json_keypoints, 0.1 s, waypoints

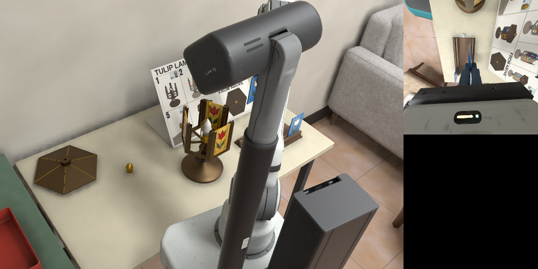R 481 -292 1045, 0 0 -100, 95 30 0, 4. Base. Camera -428 477 1826, 63 -40 -67, -47 -88 8
{"arm": {"points": [480.5, -291.8, 1164.5, 469.7, -295.9, 1044.5, 492.2, -288.9, 1044.6]}, "base": [0.0, 0.0, 0.000]}

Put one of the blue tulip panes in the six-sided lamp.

{"arm": {"points": [478.5, -286.5, 1190.1, 467.1, -290.9, 1070.1, 489.2, -282.4, 1070.0]}, "base": [0.9, 0.0, -0.001]}
